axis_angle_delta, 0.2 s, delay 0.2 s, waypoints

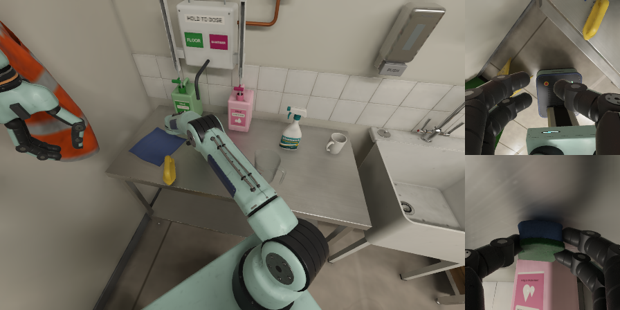R 785 -378 34, 6 -70 -71, 100 9 0, 42, tips 0 -34 175, 15 33 177, -15 28 177. L 574 150 444, 0 0 -100, 0 -100 0, 29, tips 0 26 177, 15 -25 178, -15 -25 178. Camera 36 -42 816, 55 -35 -76, -54 -84 0

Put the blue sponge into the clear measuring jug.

right position: -3.5 1.9 5.0; rotation: 0.99 0.02 -0.17 4.9; gripper: 2.1; thumb: 0.0 0.9 -0.1; index: 0.0 -0.7 -0.1; middle: 0.0 -0.8 -0.1
left position: 0.0 0.0 0.0; gripper: 2.8; thumb: 0.0 0.0 0.0; index: 0.0 0.1 0.1; middle: 0.0 0.1 0.1
